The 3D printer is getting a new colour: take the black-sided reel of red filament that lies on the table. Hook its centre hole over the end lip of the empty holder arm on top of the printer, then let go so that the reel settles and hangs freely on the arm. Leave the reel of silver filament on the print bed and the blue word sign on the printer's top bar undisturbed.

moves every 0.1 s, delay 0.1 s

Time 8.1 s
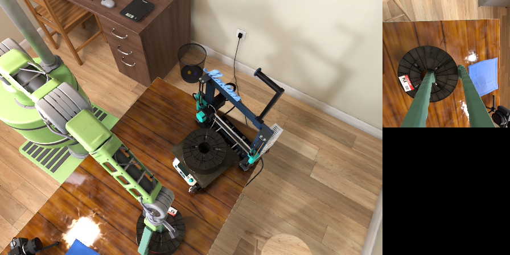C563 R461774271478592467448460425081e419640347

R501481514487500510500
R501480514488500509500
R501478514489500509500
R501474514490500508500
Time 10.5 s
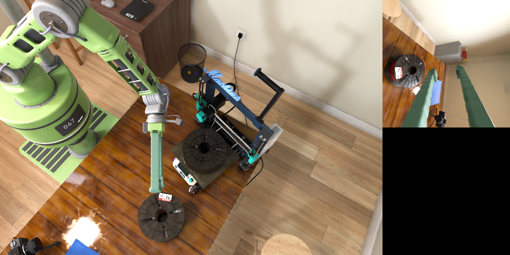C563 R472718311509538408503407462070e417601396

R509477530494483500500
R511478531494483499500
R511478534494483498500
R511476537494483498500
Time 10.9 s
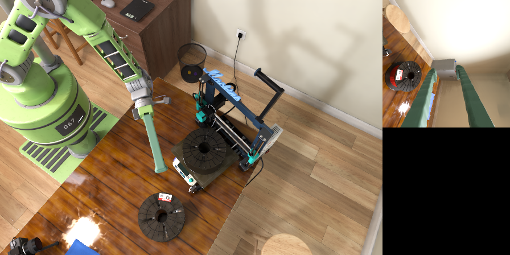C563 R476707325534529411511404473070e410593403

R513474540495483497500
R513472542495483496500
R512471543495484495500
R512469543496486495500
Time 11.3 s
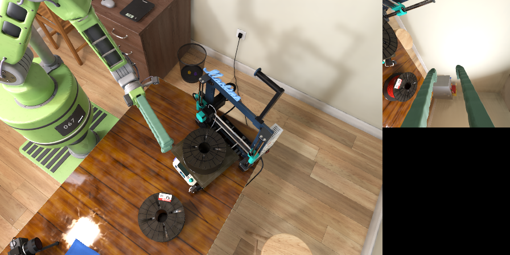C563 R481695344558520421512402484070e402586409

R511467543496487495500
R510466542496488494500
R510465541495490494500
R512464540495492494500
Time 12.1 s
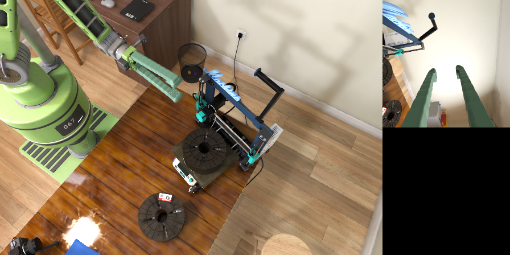C563 R491664380579500439498400497070e384577420

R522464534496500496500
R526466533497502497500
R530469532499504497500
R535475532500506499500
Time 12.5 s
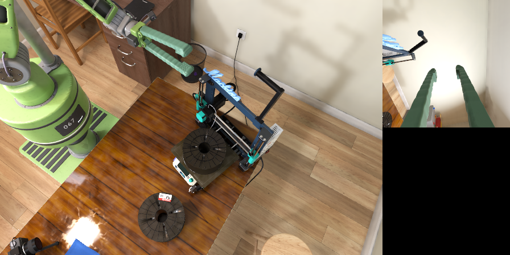C563 R502648395577493437493400502070e384578426

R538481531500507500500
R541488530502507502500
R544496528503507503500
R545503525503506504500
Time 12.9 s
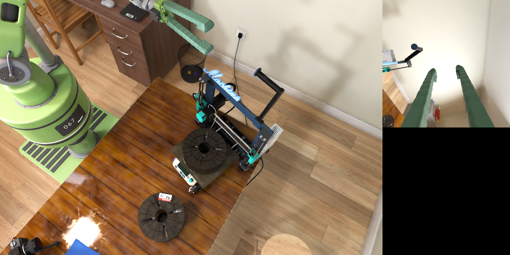C563 R519640409568497427495400500070e395587436

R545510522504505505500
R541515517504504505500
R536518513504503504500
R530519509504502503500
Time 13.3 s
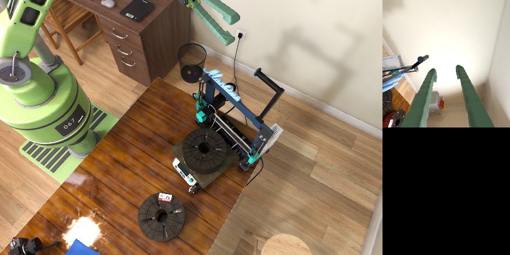C563 R537646419560507420503400493070e411604444

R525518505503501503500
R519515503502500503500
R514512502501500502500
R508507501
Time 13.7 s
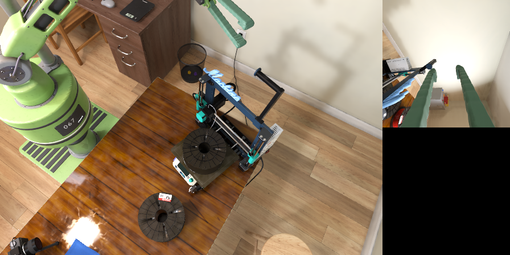C563 R547653421556514419508401488070e418615447

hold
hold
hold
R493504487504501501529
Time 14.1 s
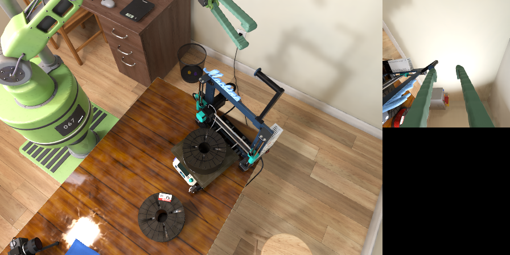C563 R548654421557514419508401488070e419615447

R486509473507503502500
R479511462510504502500
R477515457511505502500
R476517455512506502500
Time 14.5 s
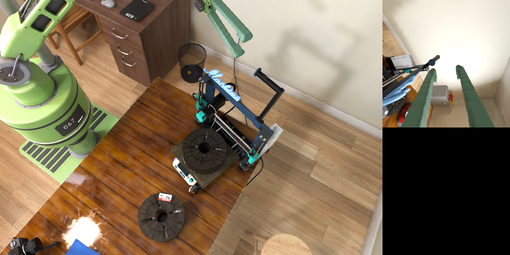C563 R542658409553524419509403477076e414604439

R476519455512506502500
R476521456512505502500
R477522456512505503500
R477524457512506503500
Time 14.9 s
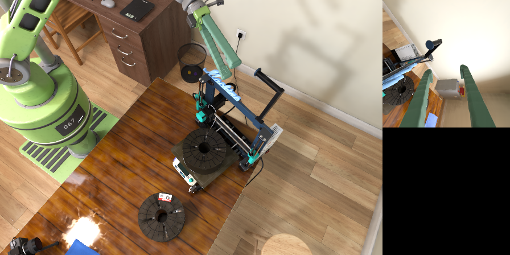C563 R531667389546539421509409460099e408594427

R477526458512506503500
R477527459512505503500
R476527460511505503500
R476529461511505504500
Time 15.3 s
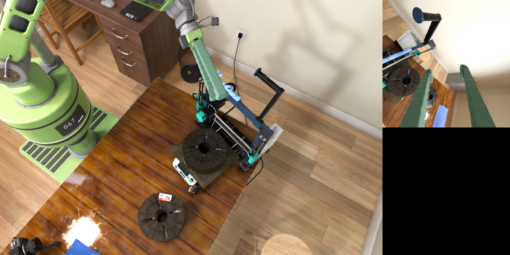C563 R521679370539554426509417444099e404589417

R477530462511506504500
R476530462511506504500
R476531462511506504500
R476531462511506503500
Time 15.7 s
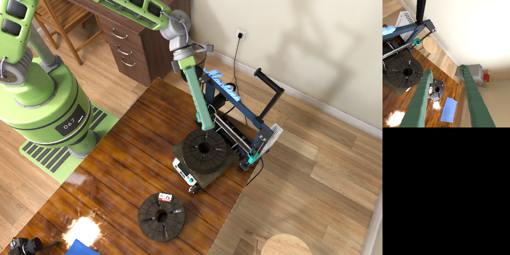C563 R511692352529568433508428431099e403588406

R476532463510505504500
R476532463510505504500
R477532463510506503500
R477532463510506503500
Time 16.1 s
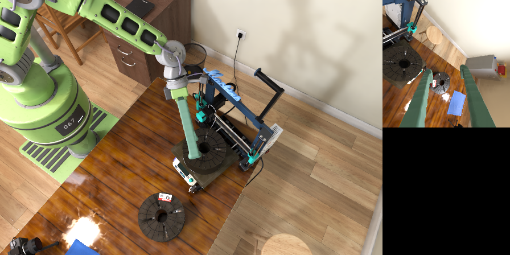C563 R501707335520579442505440420099e404589395

R477532464510506503500
R478532464510506503500
R478533464510506503500
R478534464510505502500
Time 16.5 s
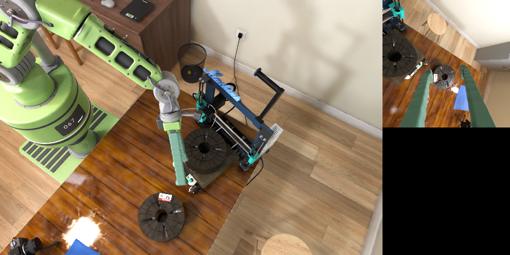C563 R491721319511588454500454411099e407595382

R478534464509505502500
R478534465509505501500
R479536466510505501500
R479536467510505501500
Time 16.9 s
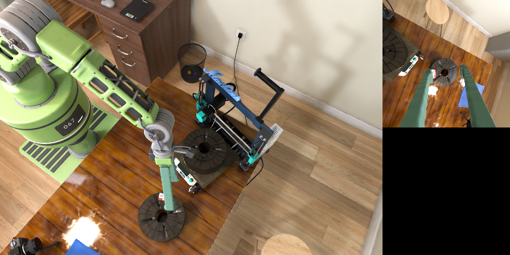C563 R481737303505594467494468406099e409604366

R479537468510505500500
R480538470510505500500
R482538472510504499500
R485537477509503499500
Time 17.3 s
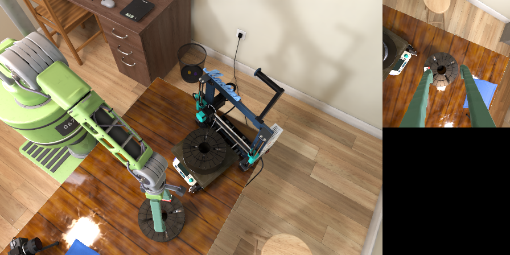C563 R472754289502599483486484402099e409618350

R488534481508503499500
R491530485507503500500
R492526489506502500500
R494521492504501501500
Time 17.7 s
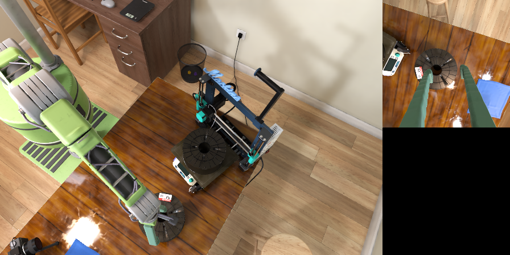C563 R467768281501600496482496402099e409633339

R496516495503501501500
R499509497
R500503499500501500500
R500499500
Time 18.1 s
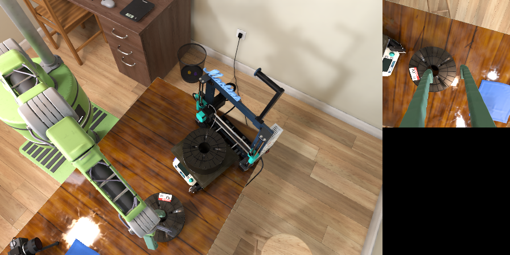C563 R466774279500600500481501402099e409639336

hold
R500502500
R500511500
R500521500
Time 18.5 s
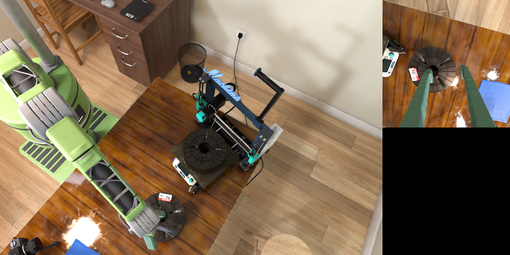C563 R466775279500600500480500402099e409640336

R500526500
R500524500
R500519500
R500514500
